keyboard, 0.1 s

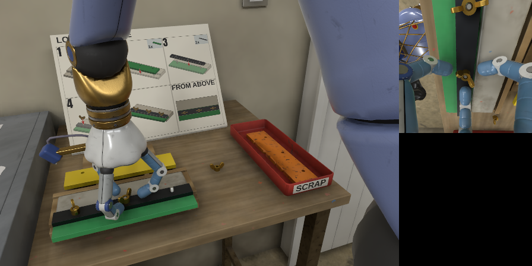R -132 328 387, 0 100 0, 17 0 99, 39, tips 0 -28 132, 23 13 133, -24 14 132. Base. Camera 381, -1 46 89, 100 2 0

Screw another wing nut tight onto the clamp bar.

> d1 f1 q12
